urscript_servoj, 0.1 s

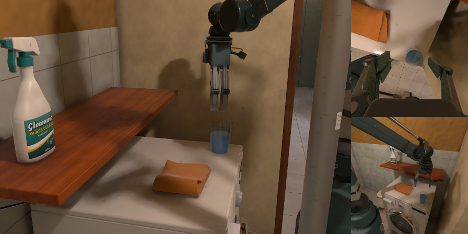R joints -2 -4 119 2 90 -60, 565 22 1049, 0 3 -100, 88 -48 -1, 120. Torso joints 76. Camera -427 777 1371, 82 -49 -29, -51 -86 -1
servoj([-0.0262, -0.0759, 2.0724, 0.0275, 1.5691, -1.0427])
rq_move(69)
set_torso([0.076])

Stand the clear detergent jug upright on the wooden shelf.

servoj([0.0097, -0.0540, 2.1033, -0.0036, 1.5684, -1.1310])
